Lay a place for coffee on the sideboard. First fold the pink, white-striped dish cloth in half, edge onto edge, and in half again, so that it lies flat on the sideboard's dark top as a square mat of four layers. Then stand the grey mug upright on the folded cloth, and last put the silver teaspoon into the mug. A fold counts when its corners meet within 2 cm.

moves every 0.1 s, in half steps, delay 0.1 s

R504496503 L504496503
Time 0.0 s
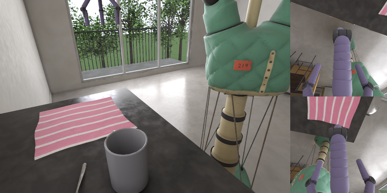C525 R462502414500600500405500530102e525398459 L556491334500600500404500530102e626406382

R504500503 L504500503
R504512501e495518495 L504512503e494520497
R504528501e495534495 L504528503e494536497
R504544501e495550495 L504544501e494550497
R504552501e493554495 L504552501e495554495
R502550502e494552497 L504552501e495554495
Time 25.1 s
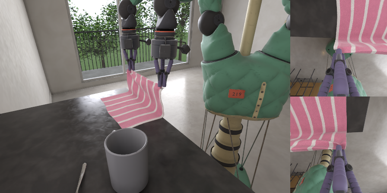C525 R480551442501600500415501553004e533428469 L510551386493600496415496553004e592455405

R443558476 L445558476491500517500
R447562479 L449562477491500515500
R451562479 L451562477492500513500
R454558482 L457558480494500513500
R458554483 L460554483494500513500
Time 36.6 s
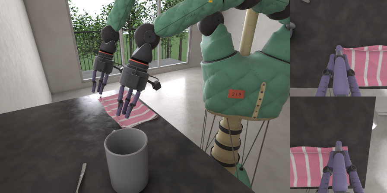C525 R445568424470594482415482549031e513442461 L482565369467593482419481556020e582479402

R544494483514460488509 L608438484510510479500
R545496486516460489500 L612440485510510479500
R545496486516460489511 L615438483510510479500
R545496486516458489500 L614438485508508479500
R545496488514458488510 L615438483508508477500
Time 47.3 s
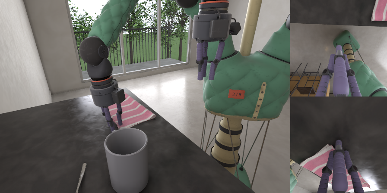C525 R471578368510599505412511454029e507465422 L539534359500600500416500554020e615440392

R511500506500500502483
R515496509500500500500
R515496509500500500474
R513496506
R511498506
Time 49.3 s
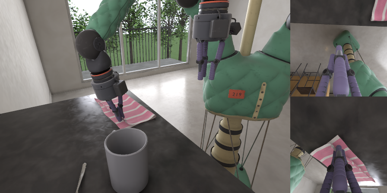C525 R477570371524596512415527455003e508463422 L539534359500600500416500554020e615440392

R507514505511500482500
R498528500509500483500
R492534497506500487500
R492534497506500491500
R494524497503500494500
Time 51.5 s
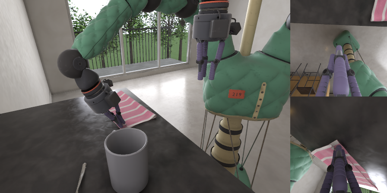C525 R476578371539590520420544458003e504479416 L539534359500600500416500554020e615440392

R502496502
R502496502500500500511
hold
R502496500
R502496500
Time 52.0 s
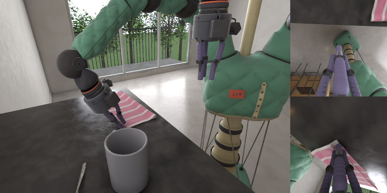C525 R476578371539590520420544458011e503480416 L539534359500600500416500554020e615440392

hold
hold
R502496502
R502490500
R500484500
R500474500497500504500
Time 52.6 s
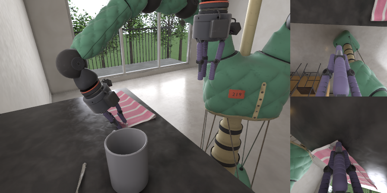C525 R475577371539590520420544458020e504480416 L539534359500600500416500554020e615440392

R502470500495498505500
R510472504492496513500
R517476507488496520500
R523482510485494528500
R526484513485494530500
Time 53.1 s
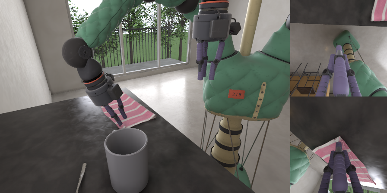C525 R477573371528595515417532454020e506468420 L539534359500600500416500554020e615440392

R525486510485494526500
R519488507488496520500
R511492504
hold
hold
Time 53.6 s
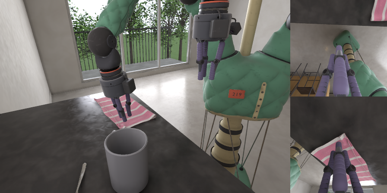C525 R480571372515598509415517450020e510458425 L539534359500600500416500554020e614440392

hold
hold
R497494516498498502504
R493496531497496504516
R480496555495494505500
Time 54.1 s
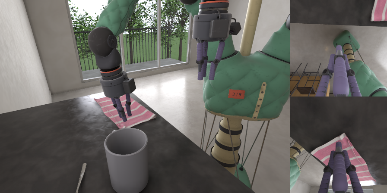C525 R479571374514599508416516449021e510456426 L539534359500600500416500554020e615440392

R472496576495492507530
R465496595494490509500
R461496605494490511518
R459496609492488511500
R459496609492488511518
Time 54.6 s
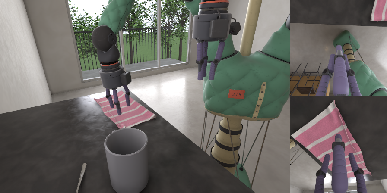C525 R473571391508600505418509443064e510451436 L539534359500600500416500554020e614440392

R461496605494488511500
R465496595494490509509
R472496576497492508500
R483496554497494506500
R491496529
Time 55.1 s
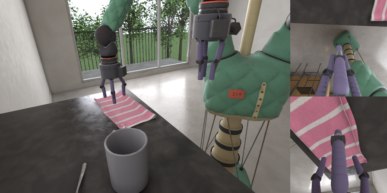C525 R465571412501600500423501437080e510446449 L539534359500600500416500554020e615440392

hold
R501496504
hold
hold
R502506500
R502516500
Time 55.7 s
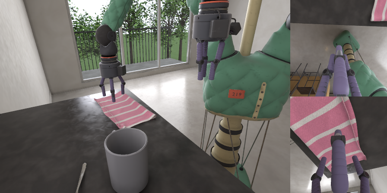C525 R464571414500600500423500436080e510445452 L539534359500600500416500554020e614440392

R502528500
R502534500
R502532500
R502524502
R502514502
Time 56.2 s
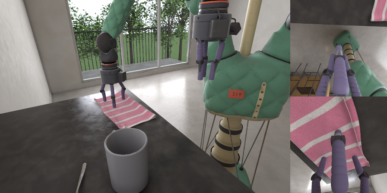C525 R463578414500600500423500436080e508449450 L539534359500600500416500554020e615440392

R504510503
R499504506
R496500513500502500500
R487496526
R483498540500504500500
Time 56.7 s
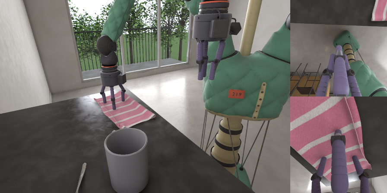C525 R463580415500600500423500436080e506451450 L539534359500600500416500554020e615440392

R477498549500504500500
R477498553500506500500
R475498552500506500500
R475498552
R477498553500504500500
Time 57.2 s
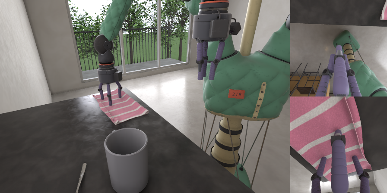C525 R457580425500600500421500439080e505451454 L539534359500600500416500554020e614440392

R479498549500504500500
R483498540
R489496527
R495488515500502500500
R499478506
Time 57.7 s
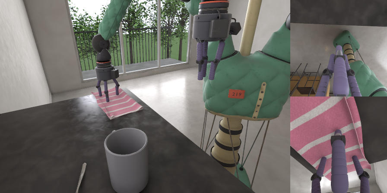C525 R453580434500600500419500441080e504452459 L539534359500600500416500554020e614440392

R499462504
R499448506498498500497
R493446515492492499500
R487454528485488495492
R477466541477482494500
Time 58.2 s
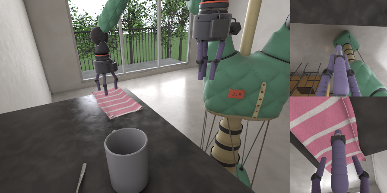C525 R452571436501600496421499439079e507446462 L539534359500600500416500554020e615440392

R471476550473480491488
R468482555469476491500
R465484559469476491497
R467488561467474490500
R466494565467474490500
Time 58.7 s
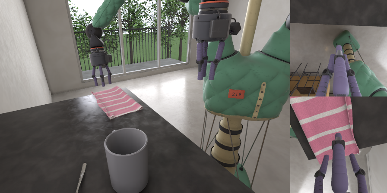C525 R444568448511596475432489427064e503450471 L539534359500600500416500554020e615440392

R466500567469476493500
R466506567471478493497
R474508556477482494500
R483506542485488495500
R492502523492494499500
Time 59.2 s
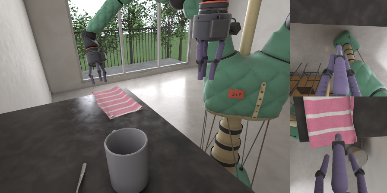C525 R437569461521589459443477421061e496463480 L539534359500600500416500554020e615440392

hold
hold
hold
hold
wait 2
R504506501
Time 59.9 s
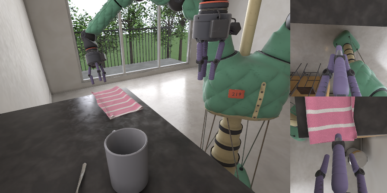C525 R437570462522588458444476421061e495465481 L539534359500600500416500554020e615440392

R504518499
R507536495
R505546493
R508548489
R511544486
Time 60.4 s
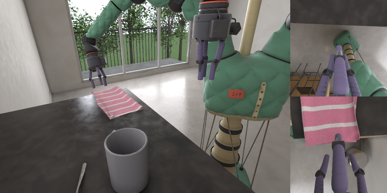C525 R437578461522588458444476421061e493469480 L539534359500600500416500554020e615440392

R514530480500500500500
R516520476
R519508475
R519500475
R516496478
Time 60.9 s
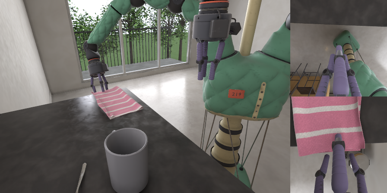C525 R440583456522588458444477421061e493470478 L539534359500600500416500554020e615440392

R513496482500500500488
R508494491
R505490497500500500475
R502488502
R501486504500500500490
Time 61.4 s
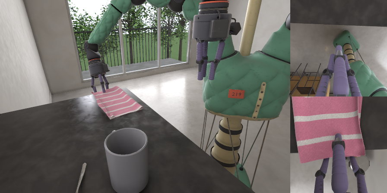C525 R441582453522588458444477421060e493469477 L539534359500600500416500554020e615440392

R501486506500500500490
R499486506500500500490
R499488506500500500490
R501490504500500500490
R501492504500500500490
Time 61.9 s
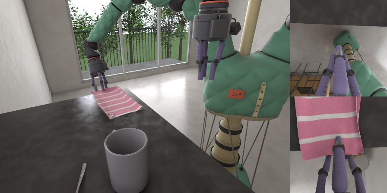C525 R441580454522588459443477421033e494468477 L539534359500600500416500554020e615440392

R502494502498500502490
R502496500498500502490
R504496501500500500490
R504496501500500500490
R504494503500500500491
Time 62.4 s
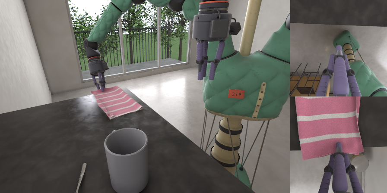C525 R441580454522588458444477421018e494468478 L539534359500600500416500554020e615440392

R502494502500500500491
R502496502500500500490
R502496500500500500490
R504496501500500500494
R504496501500500500495
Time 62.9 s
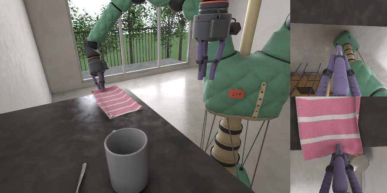C525 R441580454522588458444476421014e494468478 L539534359500600500416500554020e615440392

R504496501500500500493
R502496500500500500493
hold
hold
hold
hold
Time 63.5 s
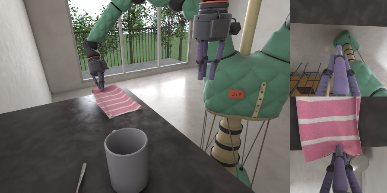C525 R441580454522588458443477421006e494468478 L539534359500600500416500554020e615440392

R504496503
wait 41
R504490499502500502500
R505482497504500503500
R505466495509498506500
R508452491513498508500
R511440486518500511500
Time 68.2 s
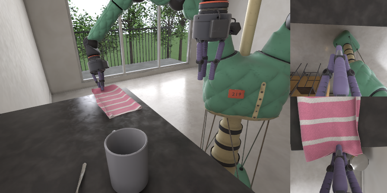C525 R441578454521589460444478420006e495465477 L539534359500600500416500554020e615440392

R514432480522500512500
R517426473526500513500
R520420467528500515500
R525420462532500516500
R528422458531500518500
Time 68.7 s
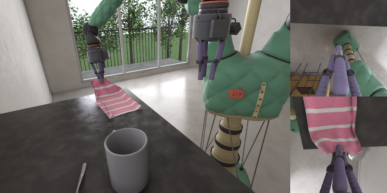C525 R444562448511597478446488417006e507446470 L539534359500600500416500554020e615440392

R528428456532500516500
R526434456530500515500
R520448465524500512500
R515462474517500509500
R508478487509500506500
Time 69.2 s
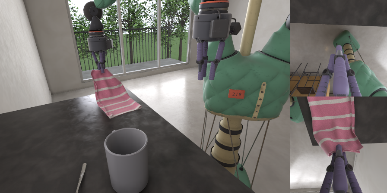C525 R449548439500600500446500416006e516435464 L539534359500600500416500554020e614440392

hold
R504494501
hold
hold
hold
R509500493502498500500
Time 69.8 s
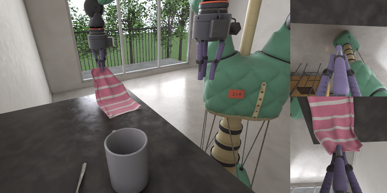C525 R449547438498600503446501416006e517435464 L539534359500600500416500554020e614440392

R513504484506496503500
R524514468513494506500
R531520453518494511500
R536530443522494514500
R537536437522496514500
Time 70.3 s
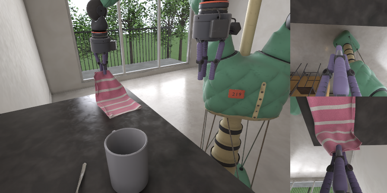C525 R453550432494599511449506414006e517435461 L539534359500600500416500554020e615440392

R537544439522496514500
R537548439522498514500
R537550441520498514500
R537550441520500514500
R536550445520500512500
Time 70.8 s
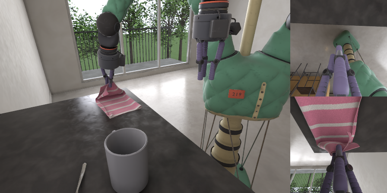C525 R461562417483594528450517415006e515443446 L539534359500600500416500554020e614440392

R534548447520500512500
R531542451518500511500
R528538454516500511500
R525532460512500510500
R524528466511500508500
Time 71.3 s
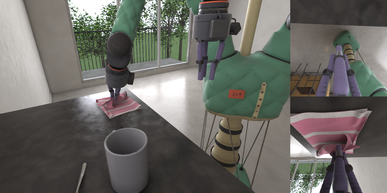C525 R467572406476588541448524418006e513453432 L539534359500600500416500554020e614440392

R519518475509500508500
R515512482507500505500
R508504491
hold
hold
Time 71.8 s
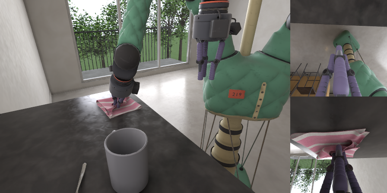C525 R469575402473585545447526419006e513458426 L539534359500600500416500554020e614440392

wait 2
R507494495
R510492490
R515494482
R516498480
R513504484
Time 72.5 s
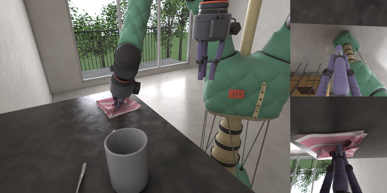C525 R471575399473585545447526419006e514458425 L539534359500600500416500554020e614440392

R510506488
R507504493
hold
hold
R502498502
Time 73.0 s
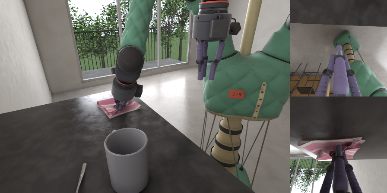C525 R472576397473585545447526419006e514459423 L539534359500600500416500554020e614440392

hold
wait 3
R504494501508500503500
R504490501513500508500
R504488499520500512500
R502486498524500514500
